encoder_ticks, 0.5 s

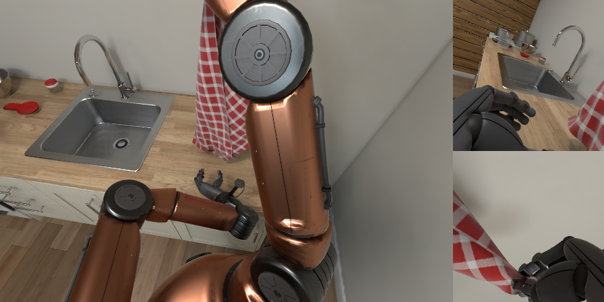R joints -11 28 18 45 -105 93 -16, 501 -362 712, -29 -91 -30, 95 -30 -2, 0, tips 13 37 103, 19 43 106, 4 36 104, -11 38 102. L joints -20 101 41 102 22 -115 30, 391 -229 124, 76 -58 -30, -61 -79 0, 44, tips 13 -11 105, 18 -68 106, 3 -68 105, -10 -68 102. Torso joints 278. Head -36 52. Camera 41 -44 750, 50 -36 -79, -59 -81 0
1920,2364,2258,2557,857,3107,1868,0,13,37,103,19,43,106,4,36,104,-11,38,102,1821,3200,2514,3209,2302,737,2392,44,13,-11,105,18,-68,106,3,-68,105,-10,-68,102,278,1640,2641

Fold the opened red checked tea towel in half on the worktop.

1904,2419,2230,2492,794,3149,1860,0,19,72,79,15,20,92,5,26,97,-11,38,102,1667,3210,2487,3078,2497,738,2491,44,12,-10,105,18,-68,106,4,-67,105,-10,-68,102,278,1640,2641
